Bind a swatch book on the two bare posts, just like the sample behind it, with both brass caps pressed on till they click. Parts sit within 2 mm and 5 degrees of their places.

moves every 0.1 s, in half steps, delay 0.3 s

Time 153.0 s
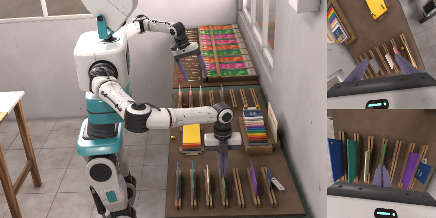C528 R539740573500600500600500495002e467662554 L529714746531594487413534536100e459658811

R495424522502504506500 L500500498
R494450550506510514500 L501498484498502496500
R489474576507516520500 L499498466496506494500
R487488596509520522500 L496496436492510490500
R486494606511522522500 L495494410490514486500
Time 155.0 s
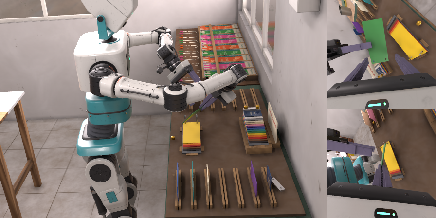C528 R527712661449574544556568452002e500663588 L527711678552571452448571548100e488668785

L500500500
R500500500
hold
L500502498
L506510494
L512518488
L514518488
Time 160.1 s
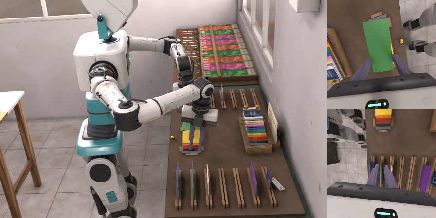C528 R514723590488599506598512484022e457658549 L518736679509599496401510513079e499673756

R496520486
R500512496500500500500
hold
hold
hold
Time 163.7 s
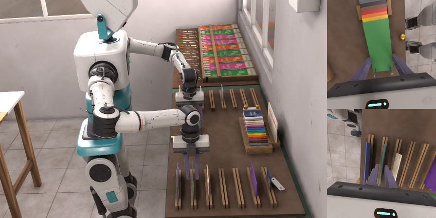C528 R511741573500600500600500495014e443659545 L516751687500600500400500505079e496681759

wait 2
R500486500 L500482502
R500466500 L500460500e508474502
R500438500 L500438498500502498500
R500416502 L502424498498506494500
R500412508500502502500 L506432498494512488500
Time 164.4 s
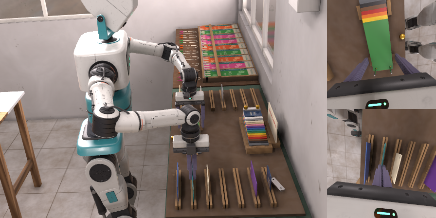C528 R511740573500600500600500495002e443659545 L516750687500600500400500505100e496681759

R503424522502504506500 L508450494493516482500
R508450550506510512500e552492510 L512462492491520478500
R513474575507516518500e575494517 L514468492489522476500
R517488593509518522500e589496525 L514470492489524476500
R519494603511520524500e591502533 L512470490489524476500
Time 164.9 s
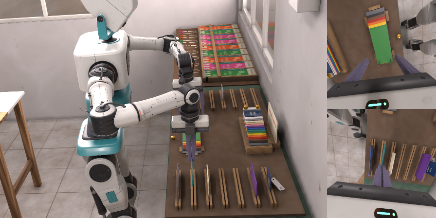C528 R511720576499600501600501493002e443657545 L517733686510599496401510513100e498672762

R518494607511522524500e589504537 L512468490489522474500
R518496607511522524500e583504543 L512466490489522474500
R520496607511522522500e576502547 L510466490489524474500
R520494607511522522500 L510466490489524474500
R518494607511522522500 L510466490487524476500
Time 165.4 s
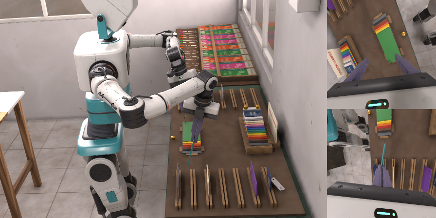C528 R515716601478597511594524476002e467657553 L521724683531593481412536532100e496669771

R518494607511522522500 L510466490487522476500
R520494607511522524500 L508468490489522476500
R520494607511522524500 L508472488491520478500
R520494607511522522500 L510486488493514484500
R521492603511522520500 L512500488494510490500
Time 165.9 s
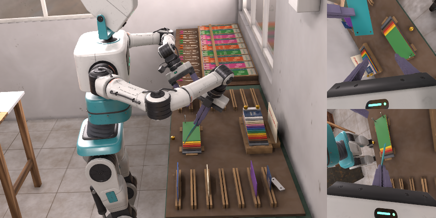C528 R520714631460588527579548461002e487659568 L524714681547580463433560544100e491668781

R519494589509520518500 L512510488
R516496569508516514500 L510512490
R509496540506508508500e511504524 L506508492
R503498516504504504500e504498508
hold
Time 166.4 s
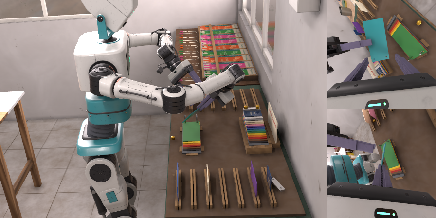C528 R525712660449574544557567453002e499664586 L527711678552571452448571548100e488670785

R500500500
L500500500
hold
L500502500
L506510494
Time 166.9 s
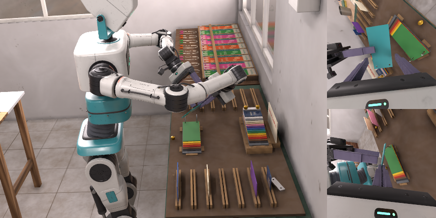C528 R526712666448570548552571452002e500664590 L528712677552571452448571548100e488671784

L512518488
L514518488
L510514490
hold
hold
L500500500500500500469
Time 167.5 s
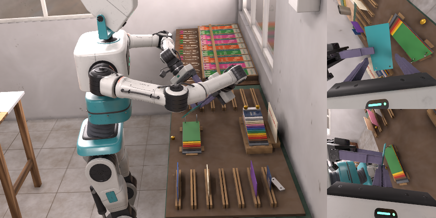C528 R526712665448571548552571452002e500664590 L530715675552571452448571548100e489673782

hold
hold
hold
hold
hold
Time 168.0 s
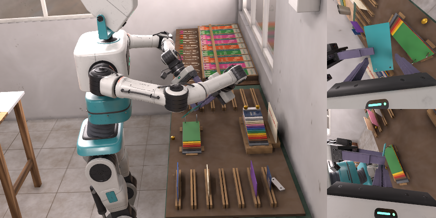C528 R526712665448571548552571452002e500664590 L531716674552571452448571548092e489673781

hold
hold
R500500500500500500520
hold
hold
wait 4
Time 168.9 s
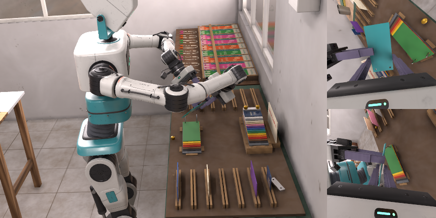C528 R526712665448571548552571452022e500664590 L531716674552571452448571548079e489673781

hold
R510484490
R521470477 L500500500500498500500
R519470463498496496500 L496506502504494506500
R508480450496492492500 L492514504506490512500
R486498431492488486500 L490520506507484518500
R467516417491482482500 L486526508509478522500
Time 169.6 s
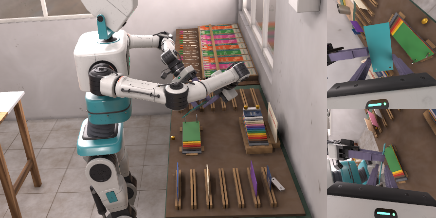C528 R529708662448571548552571452022e501663590 L530717674552571453447570548079e490673781

R459524407491480478500 L482528507511478524500
R457526404489478476500 L482528507513478526500
R457526404489478478500 L482528507513476526500
R457526402489478478500 L484526507511476526500
R459524403489478478500 L482526507511476526500
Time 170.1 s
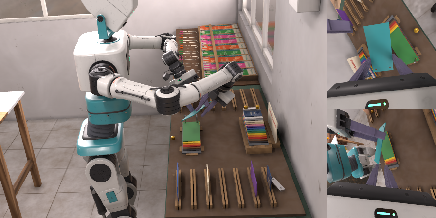C528 R523710640456582535570556457022e493660576 L527723676543584468426553541079e494673774

R459524405489478478500e426488441 L480526507511476526500
R459524405489478478500 L482526507511478524500
R459522405489478478500 L482526507511478524500
R459524405489478478500 L480526507511478526500
R461524405489478478500 L480524505511478524500
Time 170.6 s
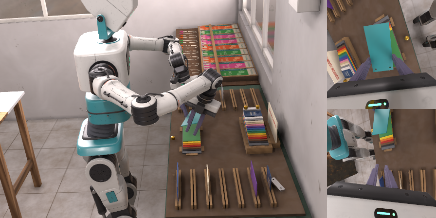C528 R512717613471594518589533469022e474658557 L521731678525596486408528526079e497674763

R461522405489478478500 L484520505509480520500
R461522409491480478500 L488516504507484516500e503500484
R467526425493484482500 L492510502504492510500
R476528445492488486500 L496504502502496504500
R489526470494492494500
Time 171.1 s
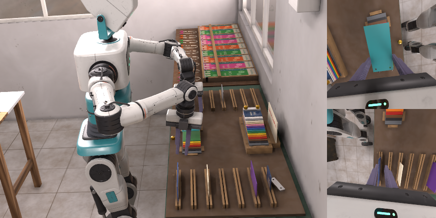C528 R501723586491600504599509487022e446658545 L517737680504600499400504508079e499676754

R496520488498498498500
R500512496
R500504500500500500500
hold
hold
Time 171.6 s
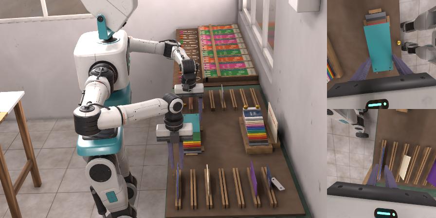C528 R497730576500600500600500495022e429656544 L516738680500600500400500505079e499676753

R500500500
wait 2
R498510492 L500500508
R498522486 L501502518
R498538486 L501504526500498502500
R498548490 L501504528
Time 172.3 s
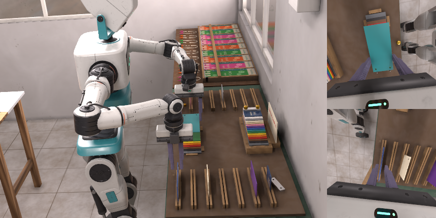C528 R497730576500600500600500495022e429656544 L516738680501600500400501505079e499676753

R500540494 L501504520
R500526498 L502506510
R500512500 L500510504
L500512502
L500510500
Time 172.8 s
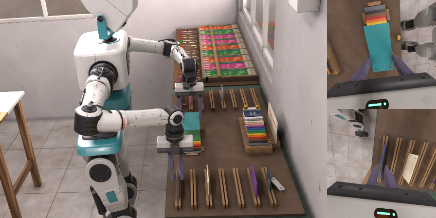C528 R496741573500600500600500495022e429656544 L516739686500600500400500505079e498677759

L500508500
hold
hold
hold
L500516500
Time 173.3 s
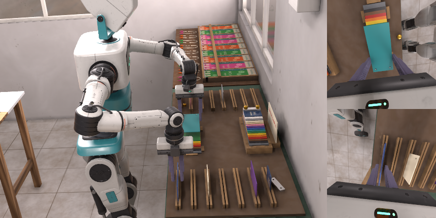C528 R496742573500600500600500495022e429656544 L516742686500600500400500505079e497678759

L500532500
L500538500
L500536500
L500522500
hold
hold
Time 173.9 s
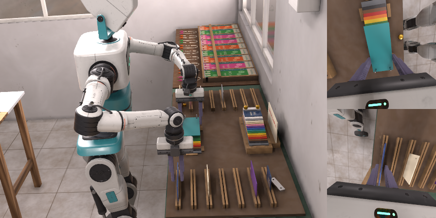C528 R496742573500600500600500495022e429656544 L516748686500600500400500505079e497681759

L500500500
R500500500500500500478 L500500500500500500521
hold
hold
hold
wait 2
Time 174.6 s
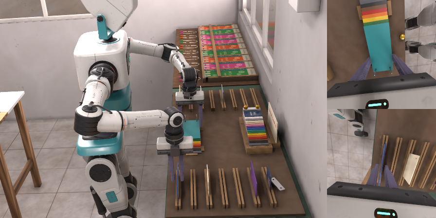C528 R496741573500600500600500495020e429656544 L516751686500600500400500505079e496682759

hold
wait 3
R500486500 L500482500
R500466500 L500462500
R500436502 L502438500498502496500
R500416502 L504426498496506494500
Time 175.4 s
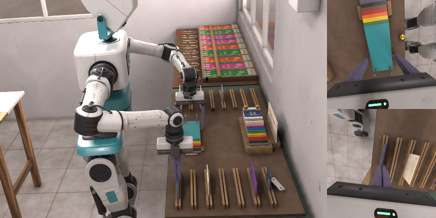C528 R496741573500600500600500495002e429656544 L516750686500600500400500505100e496682759

R502414508500502504500 L506436496494512488500
R507426520502504506500 L508452494493518482500
R516450547506510512500 L512462492491520476500
R524472571507516518500 L512468492489522474500
R529486589507518520500 L514470492489524476500
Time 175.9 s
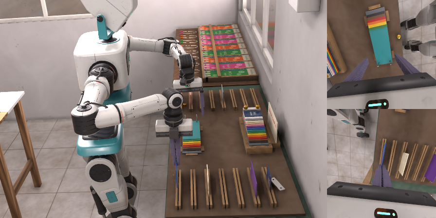C528 R497722574499600500600501494002e428656544 L517734686508600496401508511100e498675761

R533494599509520522500e607500522 L514468490489524476500
R533496601511520522500 L512468490489524474500
R535496601511520522500 L510468490489522474500
R533498601511520522500 L510468490489522476500
R535496601511522520500 L510466490489524476500
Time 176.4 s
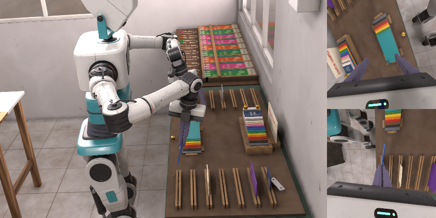C528 R504716596481598509596520479002e452657547 L521724683530594482411534530100e496672769

R535494603511522520500e576506551 L508466490489524474500
R535494603511520522500e574500557 L508466490489522474500
R535494601511520522500e568506560 L510468490489522476500e481494535
R535494601511522520500 L510472490491520478500e481496535
R535494601509522520500 L510486490493514484500
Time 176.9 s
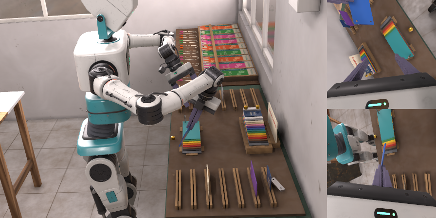C528 R513714625463590524582544464002e478659560 L523715681546581464431558544100e492671778

R537494601509520520500 L510500488494510492500
R535494595511520520500 L512510488
R531494585509518518500 L512512490
R522496561508514512500 L506508492
R513498534504508506500
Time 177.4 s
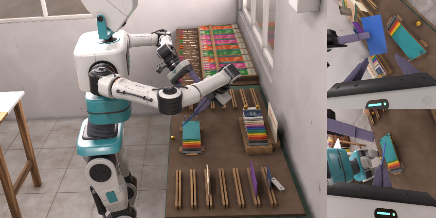C528 R522713654451577540562563454002e495662579 L527711678552571452448571548100e488671785

R506500512502504502500
hold
hold
hold
hold
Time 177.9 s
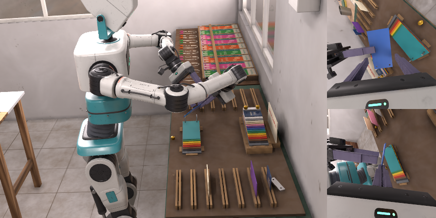C528 R527712666448571548552571452002e500665590 L528712677552571452448571548100e488672784

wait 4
L506510494
L512518488
L514520486
L510514490
L504508496
L502502498
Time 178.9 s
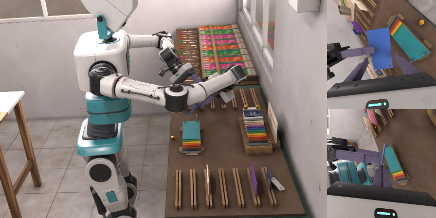C528 R526712665448571548552571452002e500665590 L529714675552571452448571548100e489674782

hold
L500498500500500498469
hold
hold
hold
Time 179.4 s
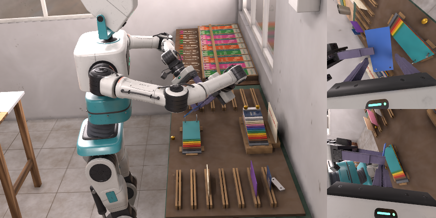C528 R526712665448571548552571452002e500665590 L531716674552571452448571548100e489675781

hold
hold
hold
hold
R500500500500500500520
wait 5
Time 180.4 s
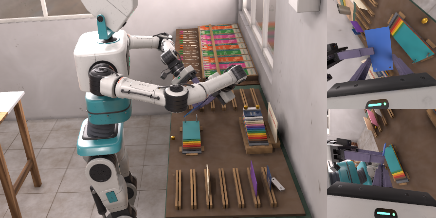C528 R527712665448571548552571452002e500665590 L531716674552571452448571548079e489675781

hold
hold
R510486488
R523470477 L500502500500498502500
R529468463498496496500 L496508502504494506500
R532478449496492492500 L492514504506490512500
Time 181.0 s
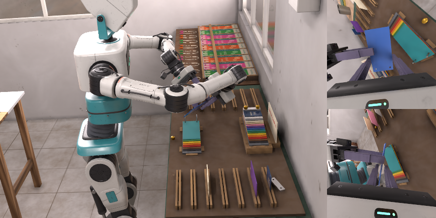C528 R527712665448571548552571452022e500665590 L531716674552570452448571548079e489675781

R534498429494488486500 L490520506507484518500
R535518413491484482500 L486524508509480524500
R535526403489480478500 L484526505511478526500
R538526397489478476500 L484528507513476526500
R538524397489478476500 L482528507513476524500
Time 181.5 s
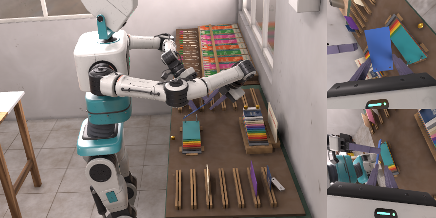C528 R536707650451576542561564454022e501660591 L529720675548578461436562545079e491675777

R537526399489480476500 L482528507511476524500
R539526399489480476500 L482528507511476526500
R539524399489478476500 L482528507511478526500
R540524397489478476500 L480526507511478526500
R539524399489478476500 L480524507511476526500
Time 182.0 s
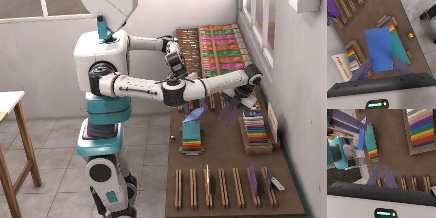C528 R546714622463589525582544463022e499657586 L524728677533592480414538533079e496675766

R539522399487478476500 L480524507511476524500
R541522399487480476500 L482524505511478524500
R541522399489480476500 L484520505509482520500
R539524403489478476500 L488516504507486516500
R535526417491482480500 L492510502504492510500
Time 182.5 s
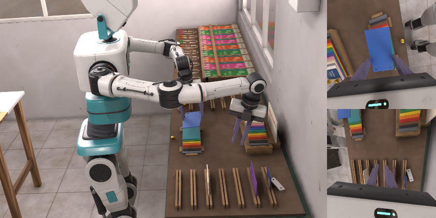C528 R558721594481598510596520479022e496656581 L518735679511599495402512515079e498677757

R526528435493486484500 L496504502502494506500
R517526463494492490500
R509522484 L498500500
R502514498
R500506502
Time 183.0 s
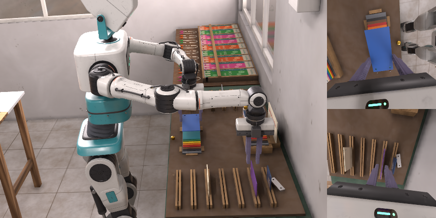C528 R567728571499600500600501494022e493658576 L516738680500600500400500505079e498678752

hold
R500500500
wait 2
R500510492 L502500508
R498522486 L503502518
R498538488 L503504524
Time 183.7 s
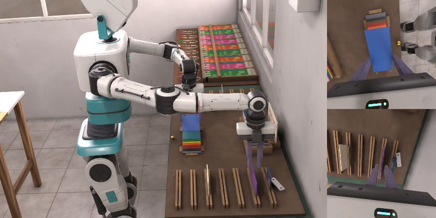C528 R568730571500600500600500495022e493660576 L516738680500600500400500505079e498678752

R498548490500500498500 L503504528
R500540496 L501504520500502500500
R500526498 L500506510
L500510504
L500512502
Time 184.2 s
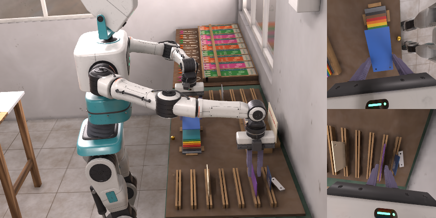C528 R567739568500600500600500494022e493663577 L516739685500600500400500505079e497679757

R500500500 L500510502
L500508500
hold
hold
hold
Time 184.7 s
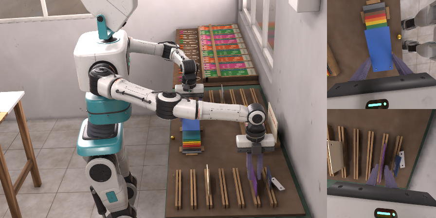C528 R567742568500600500600500495022e493665577 L516742686500600500400500506079e497680759

L500516500
L500532500
L500536500
L500532500
L500518500
L500506500
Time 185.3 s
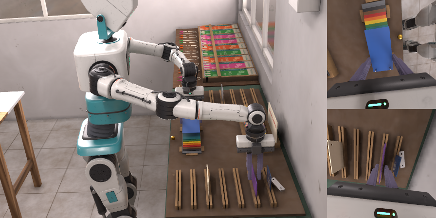C528 R567742568500600500600500495022e493665577 L516746686500600500400500506079e496682759

hold
R500500500500500500478 L500500500500500500521
hold
hold
hold
hold
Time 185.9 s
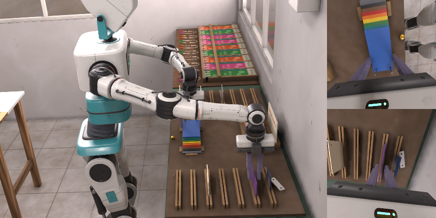C528 R567742568500600500600500495022e493665577 L516750686500600500400500506079e495684758

hold
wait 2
R500484500 L500482500e506484502
R500466500 L500462500
R500438500e496464492 L502440500498502496500
R500414502 L504428498496506494500
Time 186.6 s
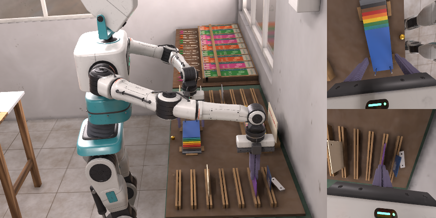C528 R567742568500600500600500495002e493665577 L516750686500600500400500506100e495684758

R498406504502500502500 L506436496494512488500
R494414510502502504500 L508452494493518480500
R485438534504506508500 L512464492491522476500
R474462559506512514500 L514468490489522476500
R465482581507516518500 L512468492489522476500
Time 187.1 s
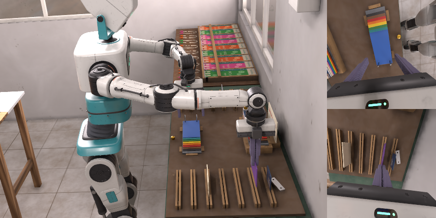C528 R567723568500600500600500495002e492656575 L517734686506600497401506511100e497676761

R461494597509518520500 L512468492489524474500
R456500603509518522500 L512468490489524474500
R456500605511520524500 L510468490489524474500
R456500603511520524500 L510466490487522474500
R456500603511520522500 L510466490487522476500
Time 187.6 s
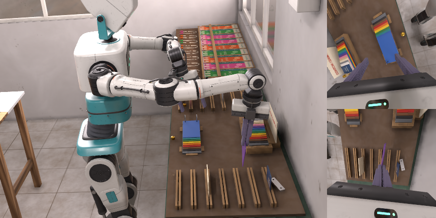C528 R560713585488599506598513483002e493652577 L521725684528595484410532530100e496673769

R458500603511520522500 L510466490489524476500
R458498603511520522500 L510466490489524474500
R458498603511520522500 L508470490489522476500
R458496603511520522500 L508474490491518480500
R460496603511520522500 L510488488494512486500
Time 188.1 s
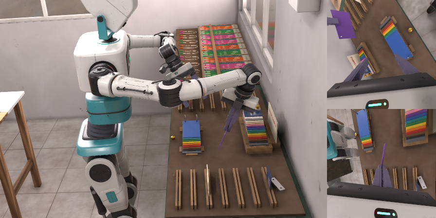C528 R547713614469593519587536467002e496655581 L524715681545582465430557543100e491672778

R460496603511520522500e511514518 L512504486496508492500
R460498603511520522500e507514516 L512512488
R461498601511518520500 L510512492
R465498589509516518500
R473496573507514516500 L502502498
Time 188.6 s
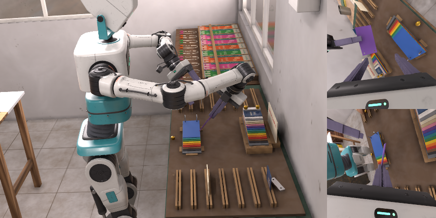C528 R535712643455582535570557456002e499660586 L526711678552571453448570548100e488674784

R484496545506510510500
R493498520504506504500
R498500506
hold
hold
